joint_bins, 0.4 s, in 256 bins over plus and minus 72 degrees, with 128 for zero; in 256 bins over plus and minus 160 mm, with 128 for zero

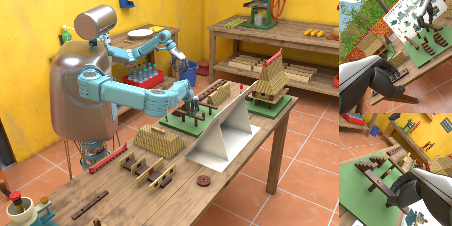R joints 96 38 -100 102 66 -44 27, 543 -81 845, 1 0 -100, 68 73 0, 13, tips 15 31 125, 23 60 125, 6 59 125. L joints 52 47 -18 103 68 -87 -9, 548 294 936, 0 0 -100, -79 61 0, 27, tips 16 -26 124, 24 -68 126, 6 -68 125. Torso joints 232. Base. Camera 271 -1427 1641, 10 86 -50, 99 -14 -5

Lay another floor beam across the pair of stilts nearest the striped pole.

128 127 126 127 127 130 129 0 128 128 128 128 128 128 128 128 128 128 128 128 128 128 128 128 73 128 128 128 128 128 128 128 128 128 128 128 128 128
